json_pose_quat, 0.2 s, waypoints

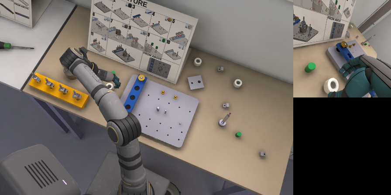R 389 287 54, 0 0 -100, 28 -96 0, 46, tips 13 10 104, 18 69 105, 4 68 106. Base. Camera 9 -63 1126, 34 16 -93, 44 -90 1
{"arm": {"position": [0.389, 0.287, 0.054], "rotation": [0.001, -0.990, -0.143, -0.002], "gripper": 0.046, "thumb": [0.013, 0.010, 0.104], "index": [0.018, 0.069, 0.105], "middle": [0.004, 0.068, 0.106]}, "base": [0.000, 0.000, 0.000]}

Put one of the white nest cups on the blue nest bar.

{"arm": {"position": [0.389, 0.287, 0.052], "rotation": [0.002, -0.990, -0.143, -0.003], "index": [0.019, 0.069, 0.106], "middle": [0.004, 0.069, 0.106]}}
